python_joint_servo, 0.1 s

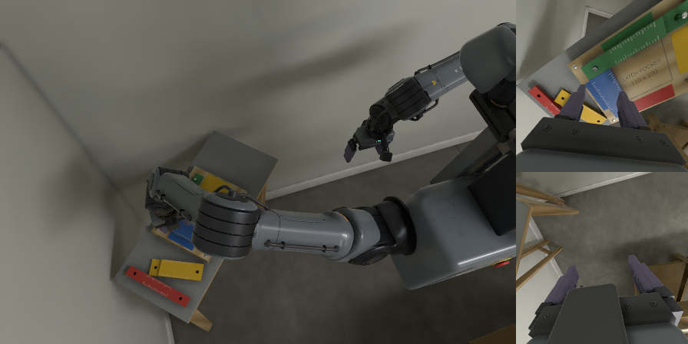R joints 110 1 -89 112 -84 19 -158, 314 64 195, 0 0 -100, 0 -100 0, 94. L joints -6 127 -42 101 -36 27 -72, 285 658 98, 0 0 -100, 9 -100 0, 57. Torso joints 479. Base. Camera -110 548 1132, 43 -15 -89, -28 -96 3
right.servo_j([1.914, 0.020, -1.553, 1.952, -1.461, 0.327, -2.759])
right.gripper.move(0.094)
left.servo_j([-0.106, 2.211, -0.730, 1.771, -0.627, 0.478, -1.254])
left.gripper.move(0.057)
torso.move(0.479)
base.move(0.000, 0.000, 0.000)

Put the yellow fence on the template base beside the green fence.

left.servo_j([-0.041, 2.204, -0.791, 1.785, -0.642, 0.466, -1.142])
